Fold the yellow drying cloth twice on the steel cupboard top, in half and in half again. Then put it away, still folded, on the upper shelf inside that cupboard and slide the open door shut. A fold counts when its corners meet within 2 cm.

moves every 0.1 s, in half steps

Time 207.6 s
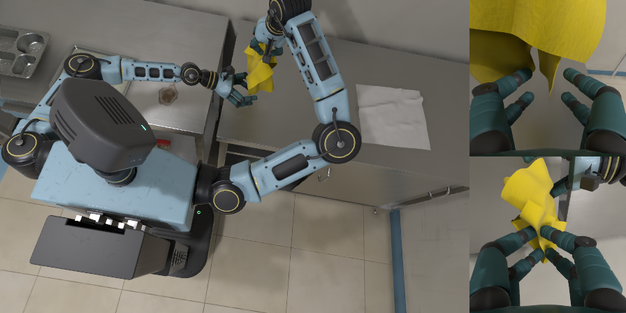C568 R534650395492593536402486516000t518482629i519498628m481503632r481487631e569630312 L534698385595531494493500400038t519527631i519473631m481473631r481527631e407669373

hold
hold
hold
hold
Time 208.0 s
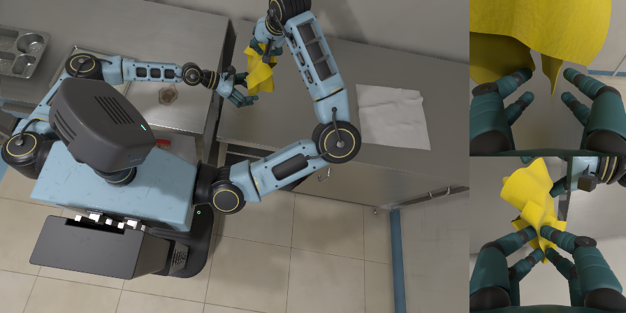C568 R534650395492593536402486516000t518482629i519498628m481503632r481487631e569630312 L534698385595531494494500400038t519527631i519473631m481473631r481527631e408669373

hold
hold
hold
hold
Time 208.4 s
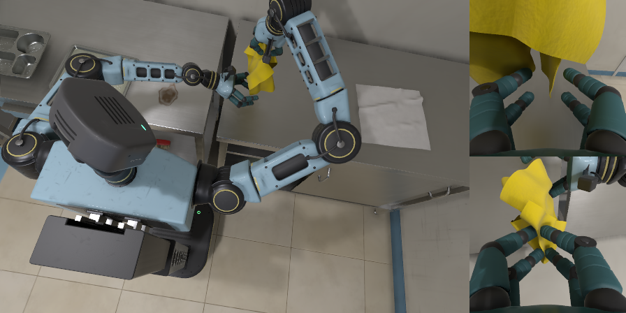C568 R534650395492593536402485516000t518482629i519498628m481503632r481487631e569630312 L535698385595531494494500400038t519527631i519473631m481473631r481527631e408669373

hold
hold
hold
L490492496t500497500i500503500m500503500r500497500
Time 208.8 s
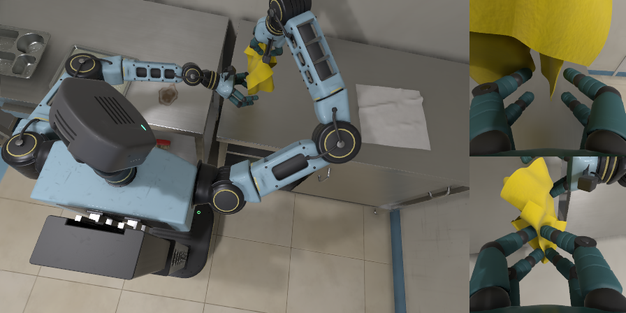C568 R534650395492593536402486516000t518482629i519498628m481503632r481487631e569630312 L534698385595531494494500400038t519527631i519473631m481473631r481527631e408669373

L482486497t500495500i500504500m500505500r500495500
Li500504500
Lt500495500i500504500m500505500r500495500
L494496498t500495500i500504500m500505500r500495500
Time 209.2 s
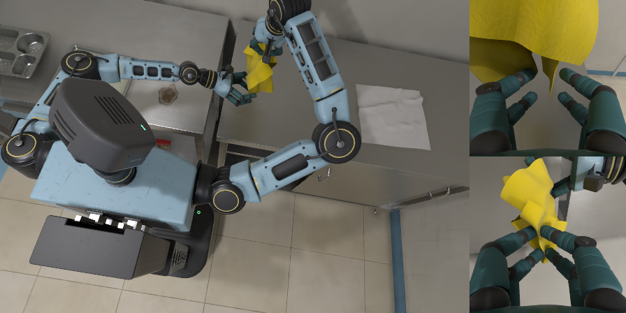C568 R534650395492593536402486516000t518482629i519498628m481503632r481487631e569630312 L532696385595531494494500400027t519521631i519478631m481478631r481522631e406668374

Lt500495500i500504500r500495500
Lt500495500i500504500m500504500r500495500
Lt500495500i500504500m500504500r500495500
Lt500495500i500504500m500504500r500495500
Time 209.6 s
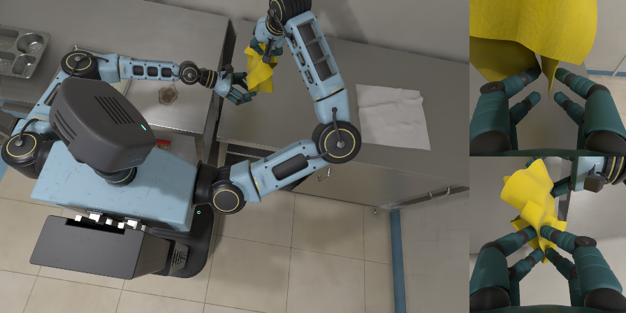C568 R534650395492593536402485516000t518482629i519498628m481503632r481487631e569630312 L532696386595531494494500400017t519515631i519482631m481483631r481516631e406668374

Lt500495500i500504500m500504500r500495500
Lt500495500i500504500m500504500r500495500
Lt500495500i500504500m500504500r500495500
Lt500495500i500501500m500504500r500495500
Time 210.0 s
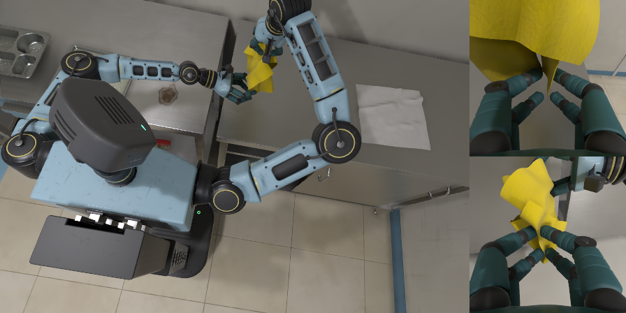C568 R534650395492593536402486516000t518482629i519498628m481503632r481487631e569630312 L532696386595531494494500400006t519509631i519486631m481488631r481510631e406668374

Lt500495500i500498500m500504500r500495500
Lt500495500m500504500r500495500
Lt500495500m500504500r500495500
Lt500495500m500504500r500495500
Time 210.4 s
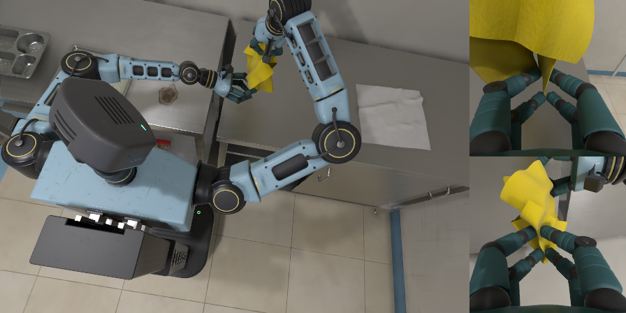C568 R534650395492593536402486516000t518482629i519498628m481503632r481487631e569630312 L532696385595531494494500400002t519503631i519484631m481491631r481506631e406668374

Lm500505500r500495500
Lm500503500r500495500
Lt500493496i500512496m500513494r500487493
Lt500485491i500524489m500524486r500476485
Lt500481487i500531483m500531479r500470478
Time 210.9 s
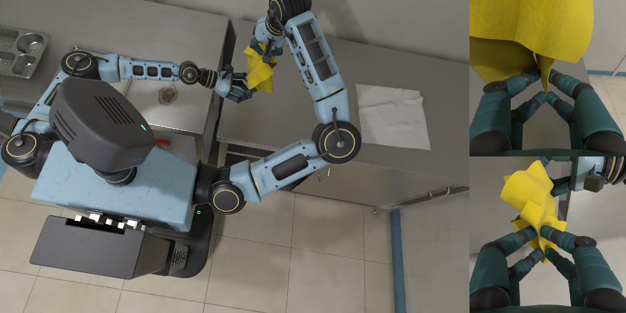C568 R534650395492593536402486516000t518482629i519498628m481503632r481487631e569630312 L532696385595531494494500400000t519500631i519485631m481493631r481503631e406668374

Lt500481488i500530484m500530480r500471479
hold
hold
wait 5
R526492507502492500500 L498474498498498500500
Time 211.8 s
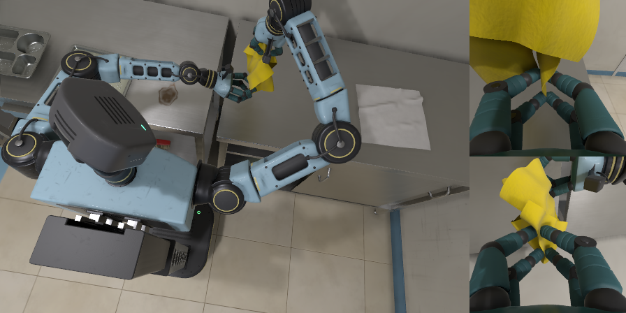C568 R534650395492593536402485516000t518482629i519498628m481503632r481487631e569630312 L532696385595531494494500400000t519499630i519485630m481493631r481503631e406668374

R555486515502486500500 L498452498496498500500
R585478524504480500500 L498428498494498500500
R597476529506478500500 L500416498492498500500
R597474529506474500500 L498402498490496500500e502428500
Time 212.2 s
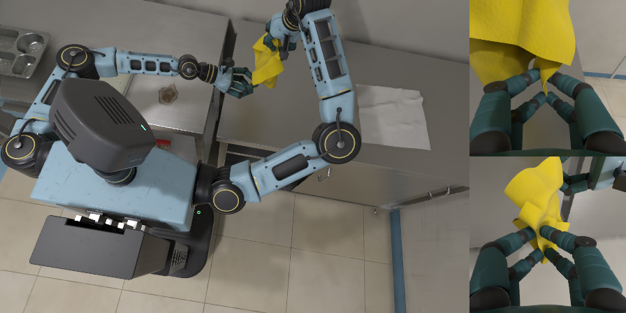C568 R545648398488592537401485507000t518482629i519498628m481503632r481487631e569631311 L533688386595531494495497400000t519499630i519485630m481493631r481503631e405661374

R589476528508474500500 L498392498488496501500e500422496
R571478521508472500500 L496384498486496501500
R553482514508474500500 L496382496484496501500
R539486510508474500500 L498378496484494501500
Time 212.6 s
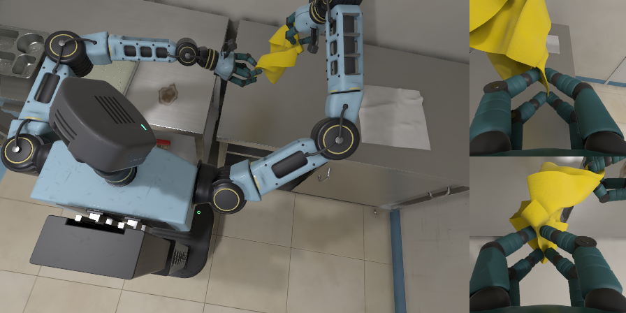C568 R557645402482591538402484492000t518482629i519498628m481503632r481487631e568631314 L533671386595531494497490401000t519499630i519485630m481493631r481503631e405649373

R528488509508474500500 L498378496484494501500
R522490505508476500500 L498378496482494501500
R516494501508476498500 L498378496482494501500
R506498498506476498500 L496378496480494501500
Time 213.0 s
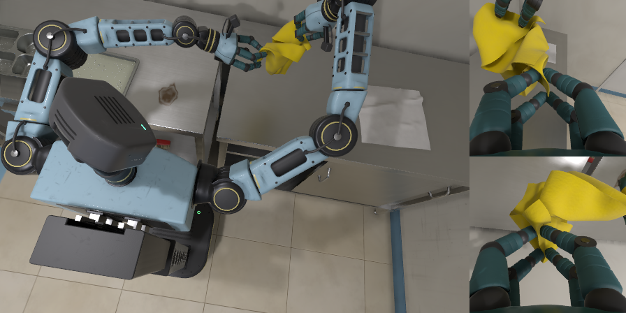C568 R562643403477589539404485478000t518482629i519498628m481503632r481487631e568631315 L533652386595531494501481402000t519499630i519485630m481493631r481503631e406638371

R500500494506478498500 L496378496480494499500
R496502492504480498500e500496496 L496388496480494499500e517450475
R494502492504484498500e500494494 L498402496484494499500e517456475
R494502492504488498500 L496432496
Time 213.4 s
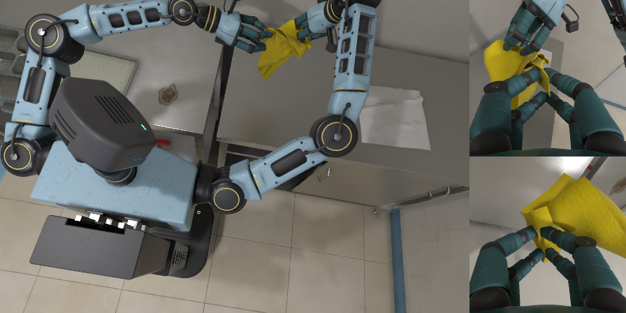C568 R562643403474589538407486467000t518482629i519498628m481503632r481487631e568631315 L533635386595531494504470405000t519499630i519485630m481493631r481503631e408630367

Ri500478485 L496462496494498500500
hold
hold
R498500498500500500500
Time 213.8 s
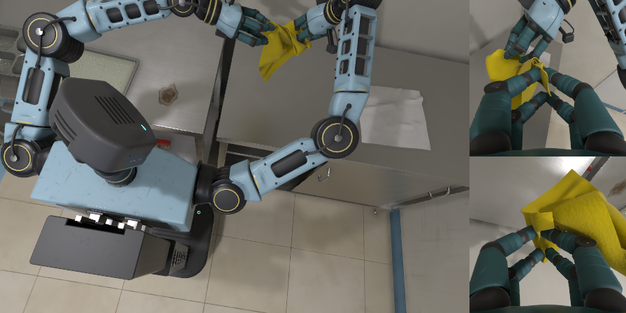C568 R562644402473588538408487464000t518482629i519498628m481503632r481487631e568631314 L533630386595532494505468406000t519499630i519486630m481493631r481503631e409628366

hold
hold
hold
hold
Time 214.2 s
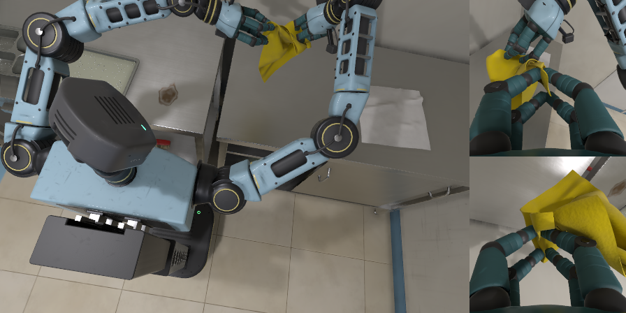C568 R562644402473588538408487464000t518482629i519498628m481503632r481487631e568631314 L533630385595531494505468405000t519499630i519486630m481493631r481503631e409628366

hold
hold
hold
hold
L496496498
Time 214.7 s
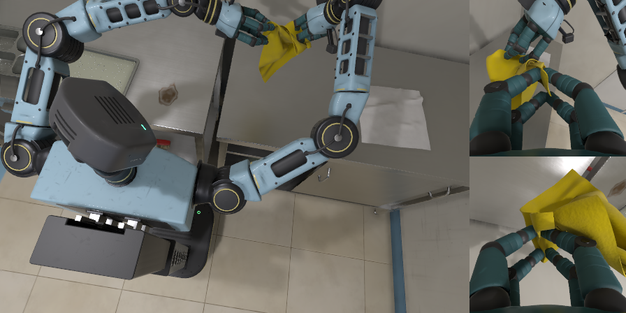C568 R562644402473588538408487464000t518482629i519498628m481503632r481487631e568631314 L533630386595531494505468406000t519499630i519486630m481493631r481503631e409628366

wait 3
Rt500512495i500484489m500475483r500525487
R498498498t500500499i500506500m500499495r500505497
Rt500486501i500531503m500525499r500483500
Rt500482502i500533504m500528500r500476501
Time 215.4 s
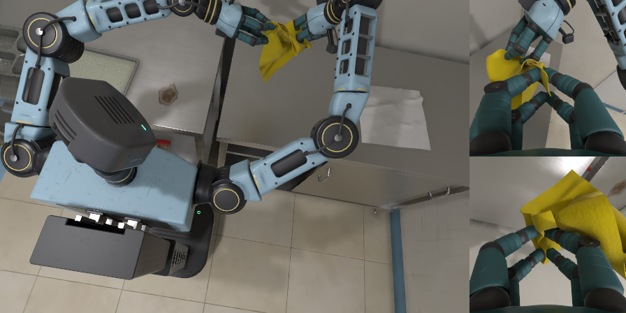C568 R562644402473588538408487464010t518479629i519506629m481507631r481487630e568631314 L533630386595531494505468405000t519499630i519486630m481493631r481503631e409628366

Rt500483502i500535501m500532500r500475501
Rt500492501i500519500m500518499r500486500
Rt500498500i500508499m500509499r500495500
hold
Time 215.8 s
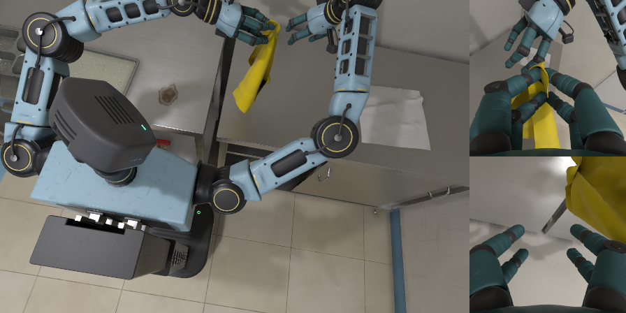C568 R562644402473588538408487464057t518463631i519536631m481535631r481464631e568631314 L533630386595531494505468405000t519499630i519486630m481493631r481503631e408628366

hold
hold
hold
R496496498
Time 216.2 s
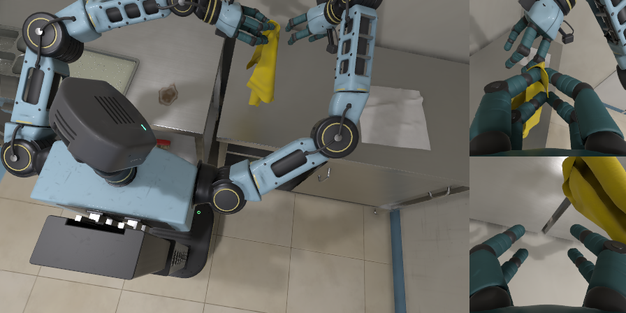C568 R562644402473588538408487464056t518464631i519536631m481536631r481464631e568631314 L533630386595531494505468405000t519499630i519486630m481493631r481503631e408628366

hold
hold
R514492493502494500500
R541484488504484498500
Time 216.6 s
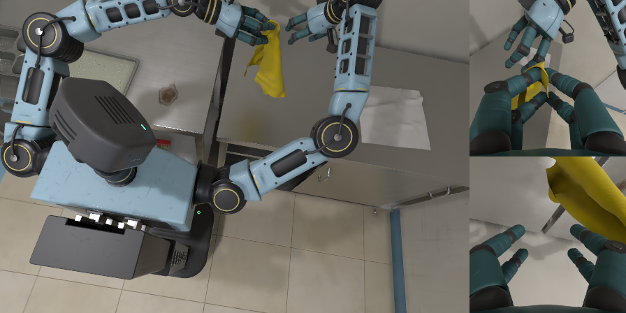C568 R562643402473588538408487463056t518464631i519536631m481536631r481464631e568631314 L533630386595531494505468405000t519499630i519486630m481493631r481503631e408628366

R569490475508474496500
R584510458510468494500
R575536438512464493500
R556556421514462495500
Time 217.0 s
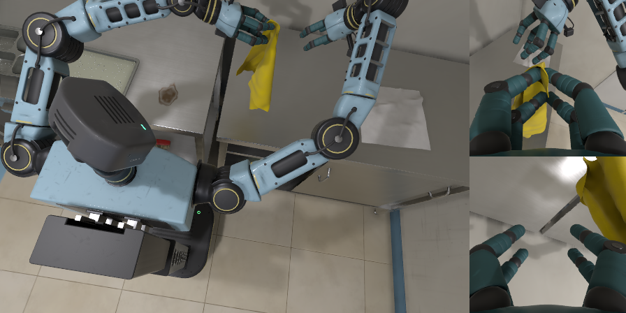C568 R574644398469587538414491449056t518464631i519536631m481536631r481464631e569632312 L533630386595531494505468405000t519499630i519486630m481493631r481503631e409628366

R530570411514462495500
R506576406514464497500
R489580402514466497500
R481582403514466499500
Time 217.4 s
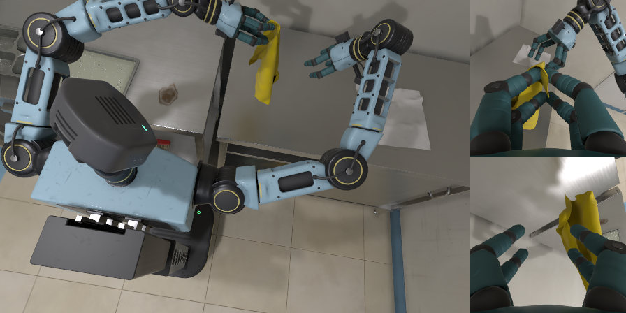C568 R577656384464585538426498433056t518464631i519536631m481536631r481464631e577644297 L533630386595531494505468405000t519499630i519486630m481493631r481503631e408628366

R480578407514466499500
R480570415512470499500
R483552437510476500500
R488532461
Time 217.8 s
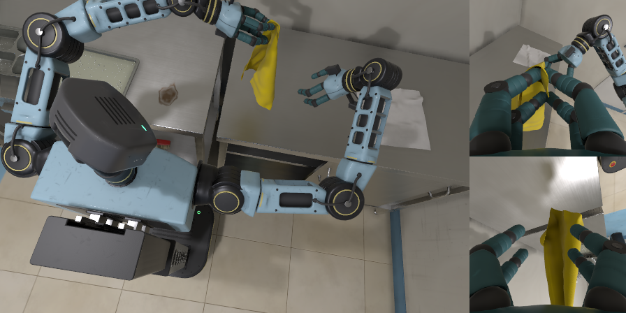C568 R575667371458582538437504422056t518464631i519536631m481536631r481464631e579657284 L533630386595531494505468405000t519499630i519486630m481493631r481503631e408628366

hold
hold
hold
hold
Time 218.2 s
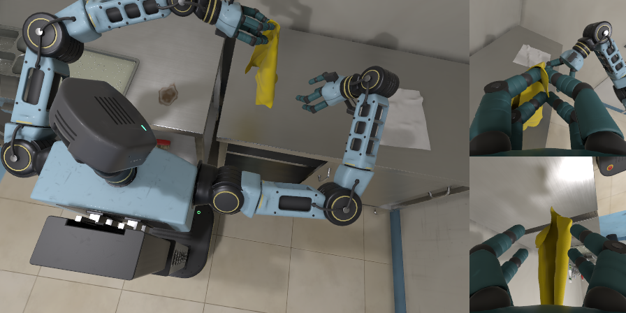C568 R574669369457582538440505420056t518464631i519536631m481536631r481464631e579659282 L533630386595531494505468405000t519499630i519486630m481493631r481503631e408628366

hold
hold
hold
hold
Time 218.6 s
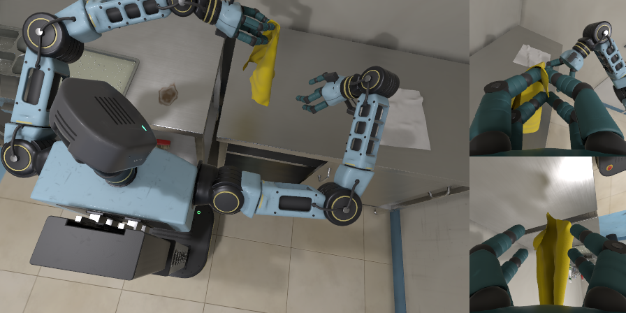C568 R574669368457582538440505420056t518464631i519536631m481536631r481464631e579659282 L533630386595531494505468405000t519499630i519486630m481493631r481503631e408628366

hold
hold
hold
hold
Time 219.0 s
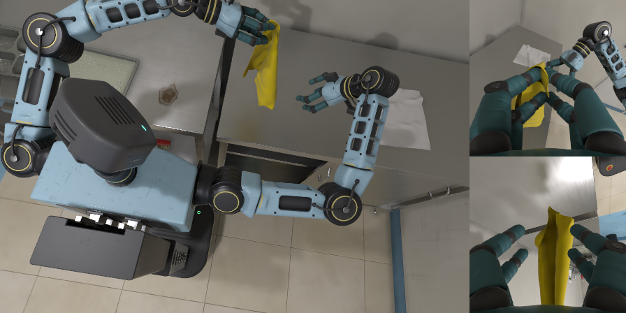C568 R574669369457582538440505420056t518464631i519536631m481536631r481464631e579659282 L533630386595531494505468405000t519499630i519486630m481493631r481503631e408628366

hold
hold
hold
hold
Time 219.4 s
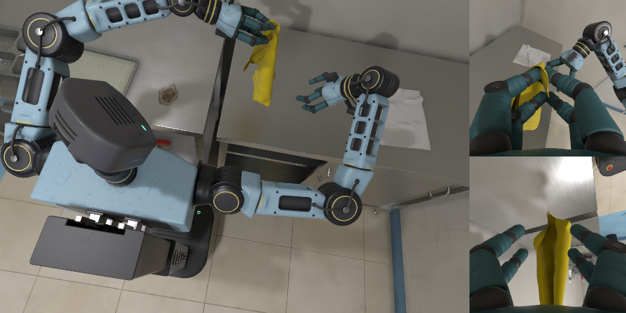C568 R574669369457582538440505420056t518464631i519536631m481536631r481464631e579659282 L533630386595531494505468405000t519499630i519486630m481493631r481503631e408628366

hold
hold
hold
hold
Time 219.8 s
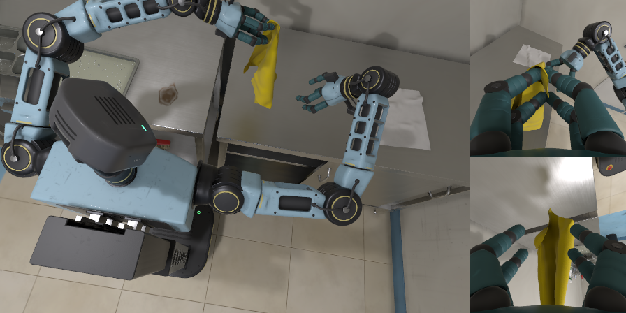C568 R574669369457582538440505420056t518464631i519536631m481536631r481464631e579659282 L533630386595531494505468405000t519499630i519486630m481493631r481503631e408628366

hold
hold
hold
hold
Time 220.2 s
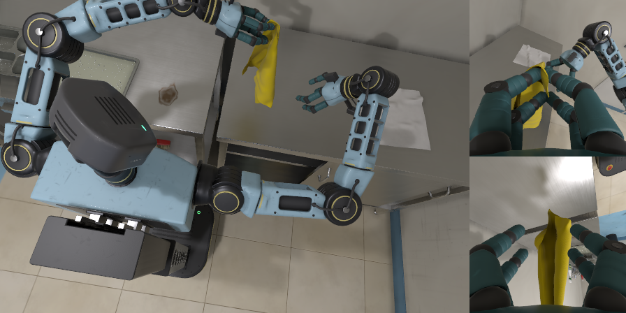C568 R574669369457582538440505420056t518464631i519536631m481536631r481464631e579659282 L533630386595531494505468405000t519499630i519486630m481493631r481503631e408628366

hold
hold
hold
hold
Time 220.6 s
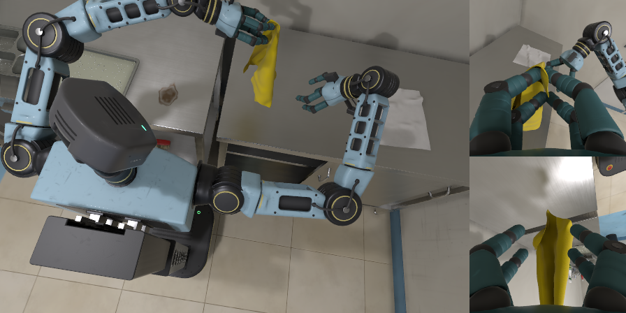C568 R574669369457582538440505420056t518464631i519536631m481536631r481464631e579659282 L533630386595531494505468405000t519499630i519486630m481493631r481503631e408628366

hold
hold
hold
hold
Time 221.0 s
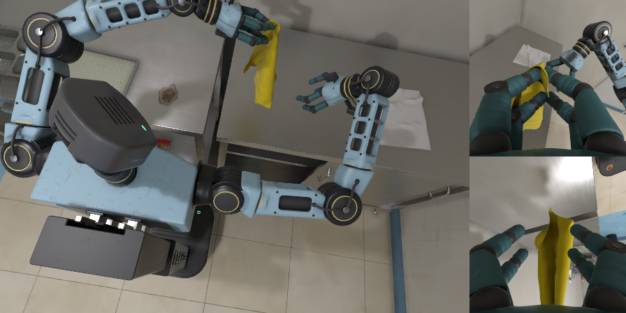C568 R574669369457582538440505420056t518464631i519536631m481536631r481464631e579659282 L533630386595531494505468405000t519499630i519486630m481493631r481503631e408628366

hold
hold
hold
hold
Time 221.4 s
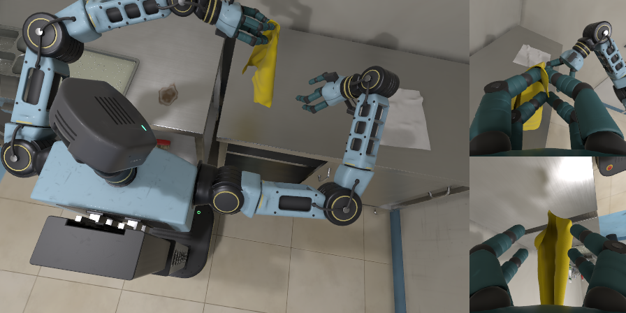C568 R574669369457582538440505420056t518464631i519536631m481536631r481464631e579659282 L533630386595531494505468405000t519499630i519486630m481493631r481503631e408628366

hold
hold
hold
hold
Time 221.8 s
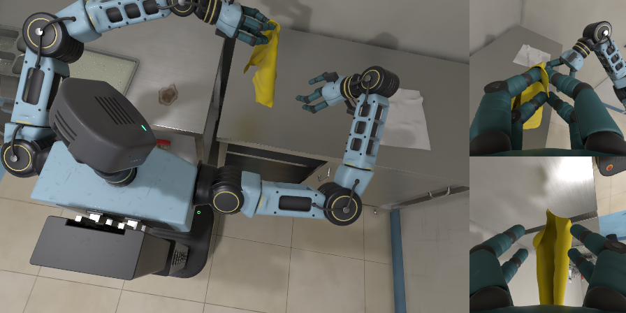C568 R574669369457582538440505420056t518464631i519536631m481536631r481464631e579659282 L533630386595531494505468405000t519499630i519486630m481493631r481503631e408628366

hold
hold
hold
hold
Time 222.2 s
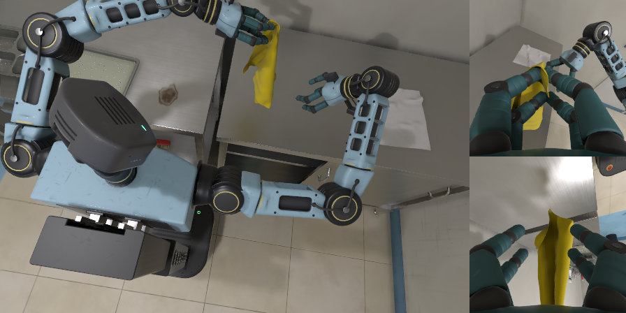C568 R574669369457582538440505420056t518464631i519536631m481536631r481464631e579659282 L533630386595531494505468405000t519499630i519486630m481493631r481503631e408628366

hold
hold
hold
hold
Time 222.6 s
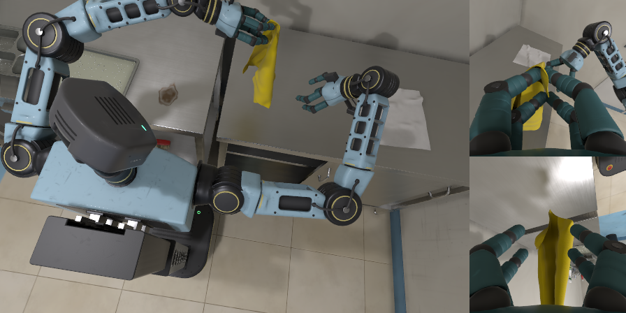C568 R574669369457582538440505420056t518464631i519536631m481536631r481464631e579659282 L533630386595531494505468405000t519499630i519486630m481493631r481503631e408628366

hold
hold
hold
hold
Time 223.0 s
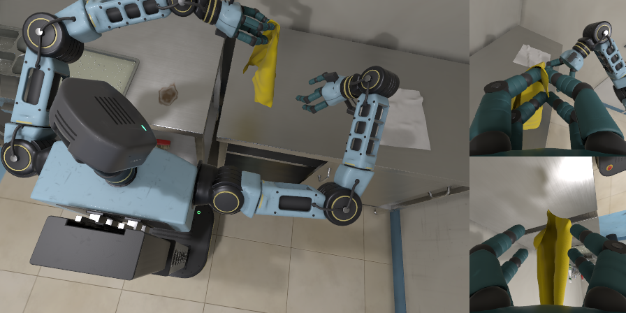C568 R574669369457582538440505420056t518464631i519536631m481536631r481464631e579659282 L533630386595531494505468405000t519499630i519486630m481493631r481503631e408628366

hold
hold
hold
hold
L496500498
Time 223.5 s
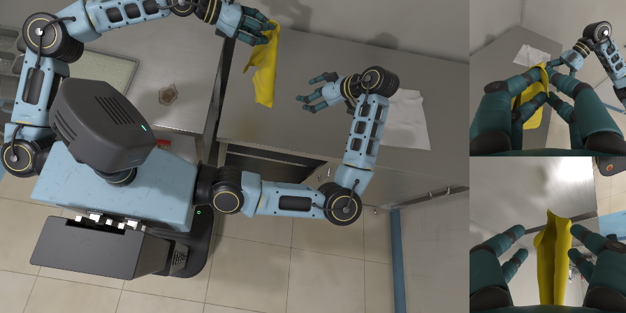C568 R574669369457582538440505420056t518464631i519536631m481536631r481464631e579659282 L533630386595531494505468405000t519499630i519486630m481493631r481503631e408628366

Re500494500 Le500498502
hold
Re500486496 Le498490506
Re500482494 Le498486506
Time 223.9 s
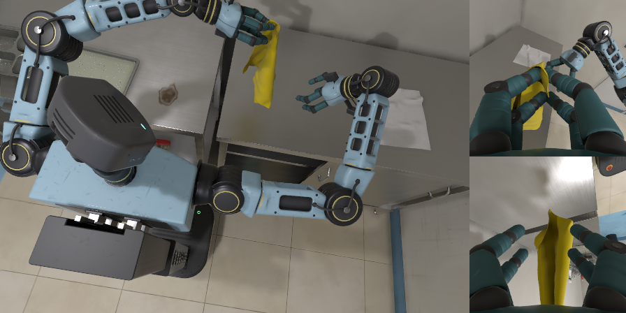C568 R574669369457582538440505420056t518464631i519536631m481536631r481464631e579658282 L533630386595531494505468405000t519499630i519486630m481493631r481503631e408627366

Re500478492 Le496480508
Re500474490 Le496478508
R498500498e498472490 Le496478510
Re497468488 Le496476510
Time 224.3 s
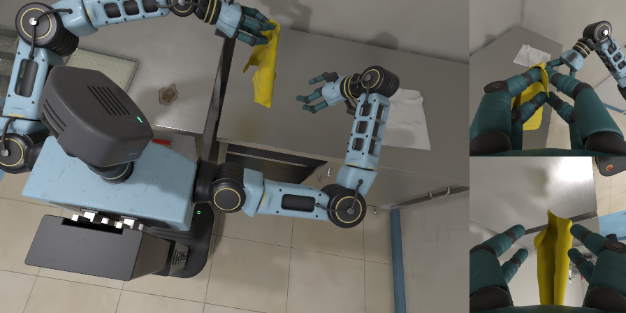C568 R574669369457582538440505420056t518464631i519536631m481536631r481464631e579655280 L533630386595531494505468405000t519499630i519486630m481493631r481503631e407624367

Re497464488 Le496474510
Re497462488 Le496472510
Re497460488 L498502496e498470510
Re497458488 Le498470510
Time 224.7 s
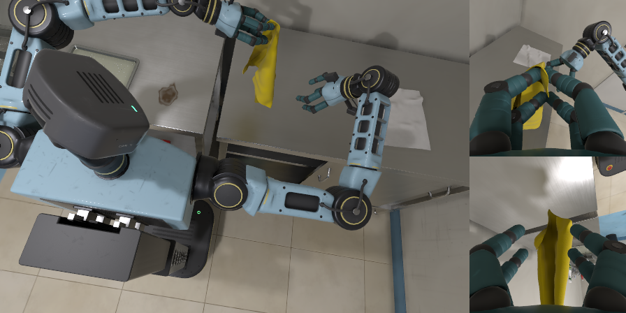C568 R574669369457582538440505420056t518464631i519536631m481536631r481464631e579649278 L533630386595531494505468405000t519499630i519486630m481493631r481503631e406619369

R496498496e497456488 Le498470510
Re497454488 Le498472510
Re498454490 L496498498e500472510
Re498452492 Le500474510
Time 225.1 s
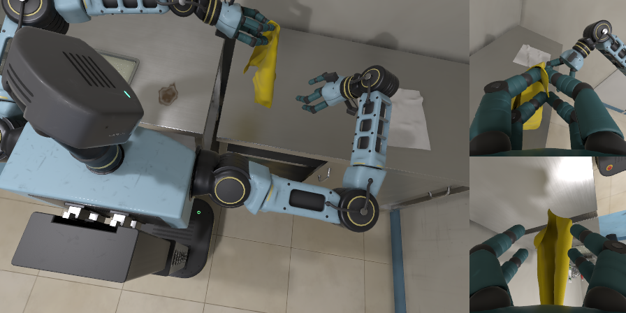C568 R574669369457582537440505420056t518464631i519536631m481536631r481464631e578643276 L533630386595531494505468405000t519499630i519486630m481493631r481503631e405614371

Re498450494 Le500474510
Re498446494 Le502474510
Re498444494 Le502474508
Re498446496 Le502476508
